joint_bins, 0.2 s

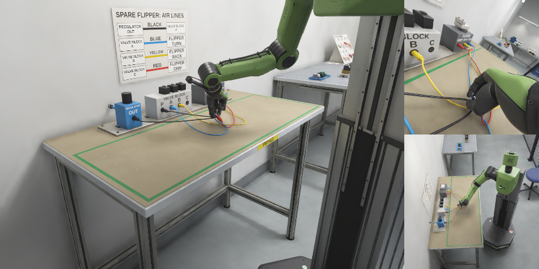R joints -14 32 98 -108 137, 260 -454 888, 6 -12 -99, -69 -72 4, 5, tips 16 41 121, 23 61 124, 6 62 124, -10 40 61. Torso joints 879. Base. Camera 576 607 1245, -23 -90 -37, -97 25 -1

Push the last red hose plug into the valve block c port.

124 129 137 123 130 27 128 126 128 128 129 129 128 128 128 128 128 127 128 128 128 128
